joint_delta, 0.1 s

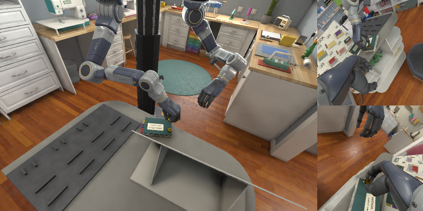R joints 28 42 -79 89 48 -60 -11, 456 30 60, 0 0 -100, 47 89 0, 13, tips 13 31 124, 24 59 125, 6 59 125, -10 43 56, -22 42 51. L joints 80 44 -82 102 76 -82 -54, 404 231 104, 0 0 -100, -37 93 0, 41, tips 15 -19 124, 21 -75 125, 4 -74 125, -12 -75 121, -28 -76 109. Torso joints 567. Base. Camera 901 -167 597, -70 20 -69, 21 97 7

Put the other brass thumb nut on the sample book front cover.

R499499500499499501500487t502517495i497492497m500493497r500499500l501500500 L500500500500500500500499t500500500i500500500m500500500l500500501 B500500500
